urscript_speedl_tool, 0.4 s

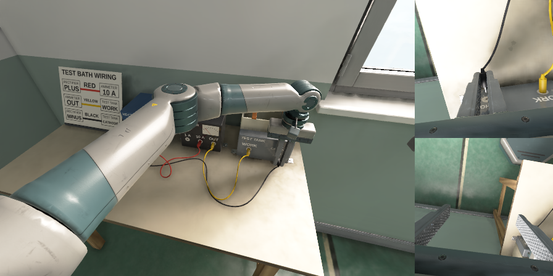R 462 240 248, 0 100 0, -97 0 23, 128. L 254 504 462, -1 100 0, -97 -1 24, 12. Base. Head 14 40. Camera 1354, 0 65 76, 100 0 0

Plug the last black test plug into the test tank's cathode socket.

speedl(in_tool([0.000, 0.000, 0.000, 0.00, 0.00, 0.00]), a=5) # right
rq_move(0) # right
speedl(in_tool([-0.001, 0.004, 0.000, 0.00, 0.00, 0.00]), a=5) # left
rq_move(255) # left
set_base([0.000, 0.000, 0.000])
set_head([0.00, 0.00])
